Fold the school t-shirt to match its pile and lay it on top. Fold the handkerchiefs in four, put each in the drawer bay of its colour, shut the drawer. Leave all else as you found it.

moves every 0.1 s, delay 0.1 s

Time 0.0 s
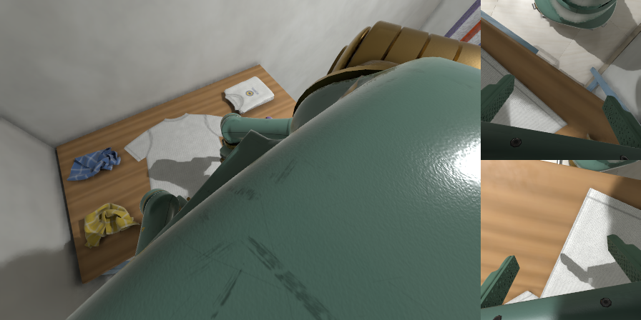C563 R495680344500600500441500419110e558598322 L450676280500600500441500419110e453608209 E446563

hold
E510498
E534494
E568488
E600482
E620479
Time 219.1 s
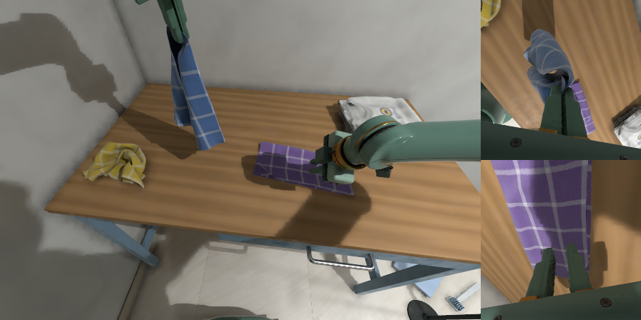C550 R551606334484588544485542410016e620531280 L473533352504596528574479564002e417505295 E500550

hold
hold
hold
hold
hold
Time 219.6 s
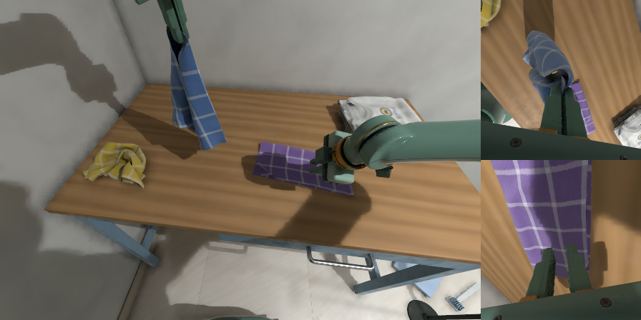C550 R551606334484588544485542410016e620531280 L473533352504596528574479564002e417505295 E500550

hold
hold
hold
hold
hold
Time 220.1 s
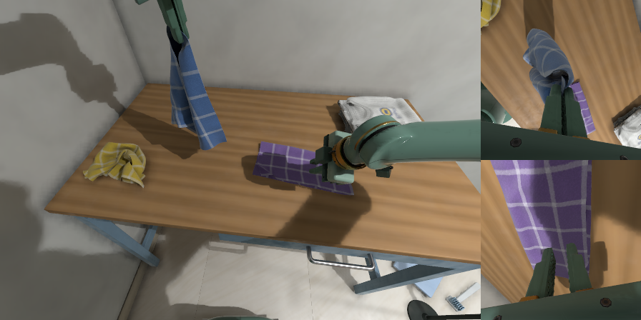C550 R551606334484588544485542410016e620531280 L473533352504596528574479564002e417505295 E500550

hold
hold
hold
hold
hold
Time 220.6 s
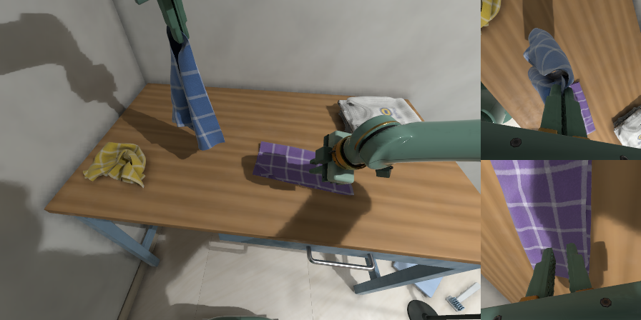C550 R551606334484588544485542410016e620531280 L473533352504596528574479564002e417505295 E500550

hold
hold
hold
hold
hold
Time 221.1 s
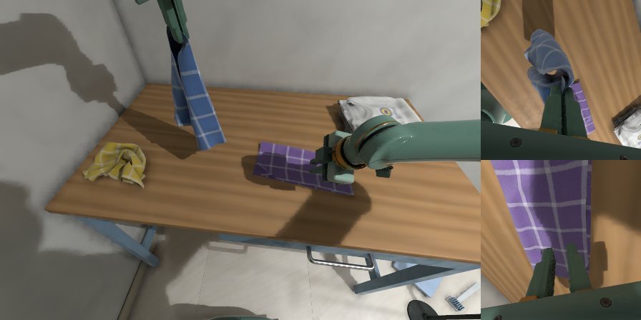C550 R551606334484588544485542410016e620531280 L473533352504596528574479564002e417505295 E500550

hold
hold
hold
hold
hold
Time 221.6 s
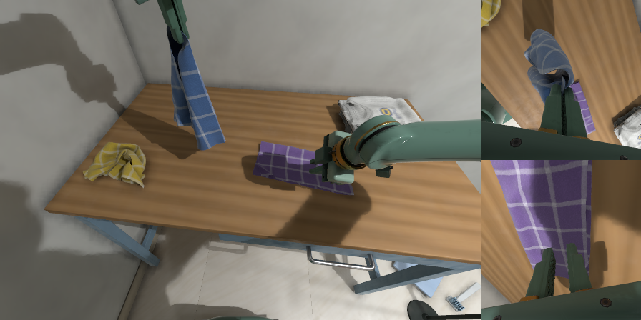C550 R551606334484588544485542410016e620531280 L473533352504596528574479564002e417505295 E500550

hold
hold
hold
hold
hold
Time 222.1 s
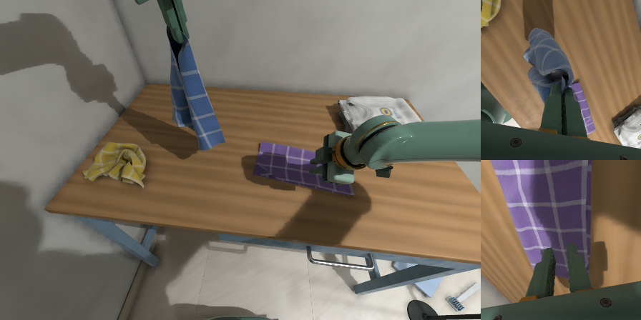C550 R551606334484588544485542410016e620531280 L473533352504596528574479564002e417505295 E500550

hold
hold
hold
hold
hold
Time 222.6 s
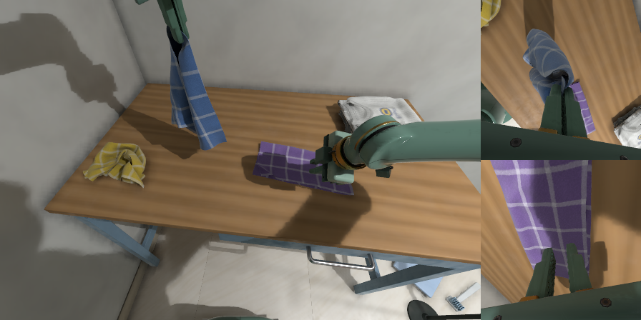C550 R551606334484588544485542410016e620531280 L473533352504596528574479564002e417505295 E500550

hold
hold
hold
hold
hold
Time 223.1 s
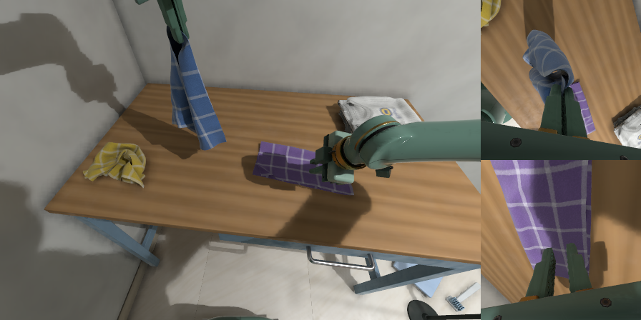C550 R551606334484588544485542410016e620531280 L473533352504596528574479564002e417505295 E500550

hold
hold
hold
hold
hold
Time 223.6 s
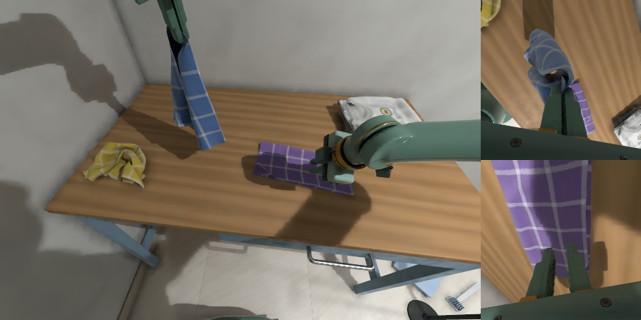C550 R551606334484588544485542410016e620531280 L473533352504596528574479564002e417505295 E500550

hold
hold
hold
hold
hold
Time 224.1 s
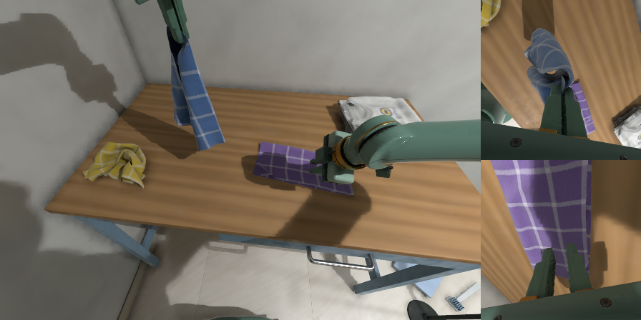C550 R551606334484588544485542410016e620531280 L473533352504596528574479564002e417505295 E500550

hold
hold
hold
hold
hold
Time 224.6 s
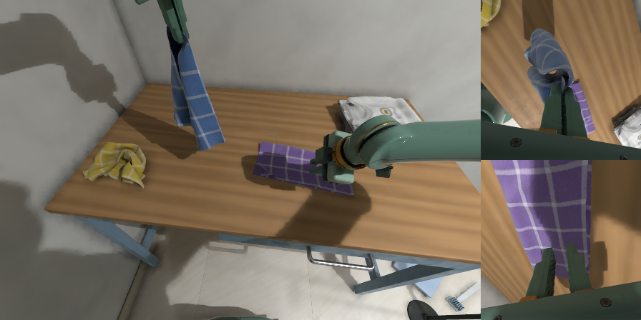C550 R551606334484588544485542410016e620531280 L473533352504596528574479564002e417505295 E500550

hold
hold
hold
hold
hold
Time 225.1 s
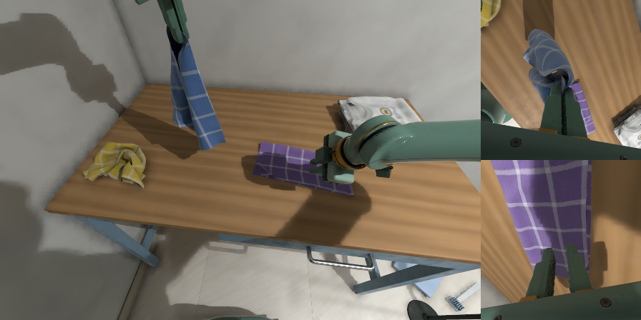C550 R551606334484588544485542410016e620531280 L473533352504596528574479564002e417505295 E500550

hold
hold
hold
hold
R496497501499499503534
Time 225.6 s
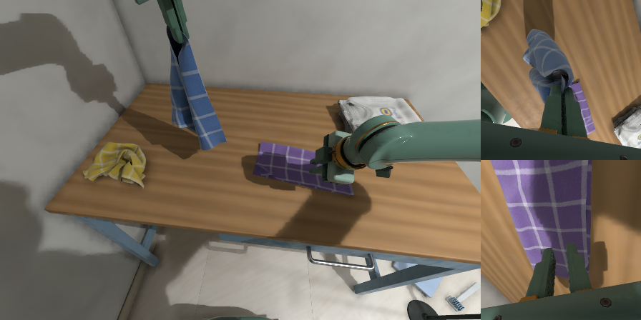C550 R551606334484588544485542410016e620531280 L473533352504596528574479564002e417505295 E500550

R491494502497498507500
R487491504496497510500
R483489506495496512500
R479487506494495514500
R475487506494495516500
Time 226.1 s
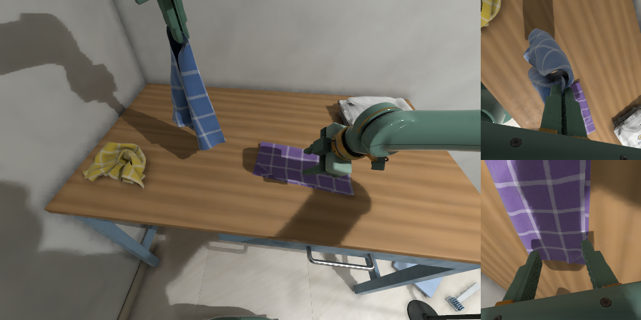C550 R544603336468587537484533407050e620531280 L473533352504596528574479564002e417505295 E500550

R473487506494495517500
R472487507494495517500
R472488507494495516500
R472491506494496516500
R471492507495497518500
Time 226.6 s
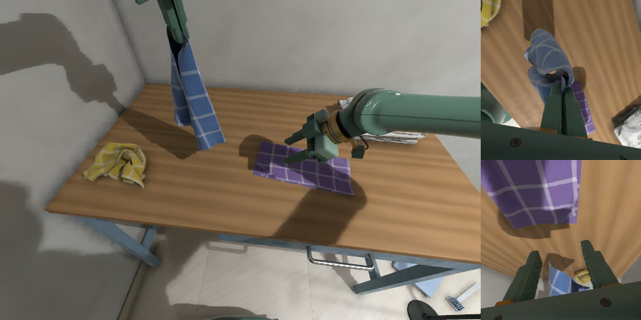C550 R530596340441577523485517403050e618534283 L473533352504596528574479564002e417505295 E500550

R469492508497499518500
R467492508497500518500e489522509
R466492507497500518500e488524508
R468494506498500517500e488527507
R471495505499501516500
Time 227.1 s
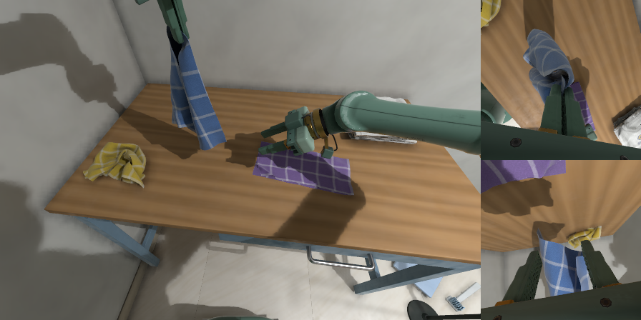C550 R513593344419556517483505402050e612545288 L473533353504596528574479564002e417505295 E500550

R475496503499501513500
R481497502499500509500
R489499501499500505500
hold
hold
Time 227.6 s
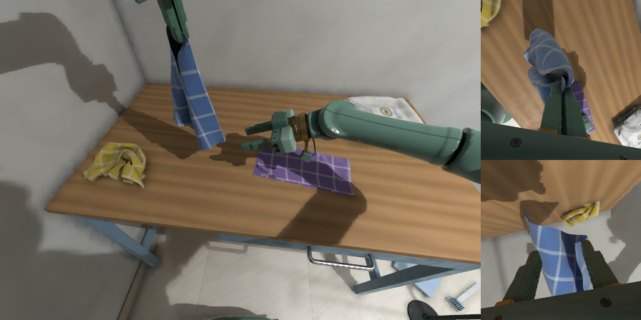C550 R503591346410541516482500402050e606556290 L473533352504596528574479564002e417505295 E500550

hold
hold
hold
R497498498501498502488
R493496497501495503500
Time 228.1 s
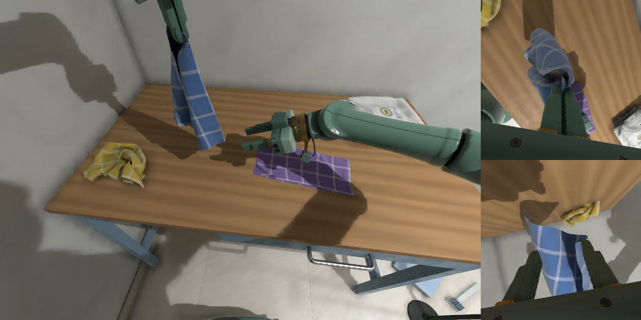C550 R503591346410541516483500402049e606556290 L473533352504596528574479564002e417505295 E500550

R488496496500493504500
R484497495500492505500
R481498495501492505500e482519504
R481499496501492505500e480521503
R479501497500495503500e479519504
